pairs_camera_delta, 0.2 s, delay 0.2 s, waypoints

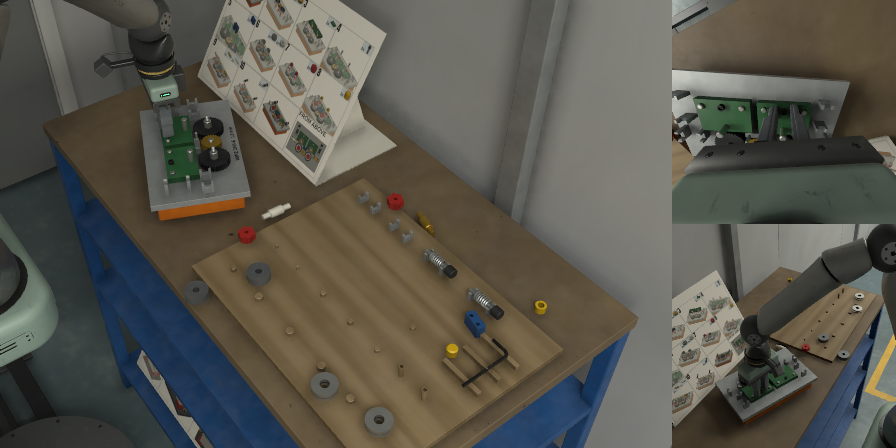R -309 -178 1544, 0 72 70, -37 -65 66, 17. Base. Camera 1040, 0 -71 -71

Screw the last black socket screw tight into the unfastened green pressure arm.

position x=+0 y=+0 z=+0 rotation rx=+0.1 ry=-12.0 rz=-12.0 grip=-17
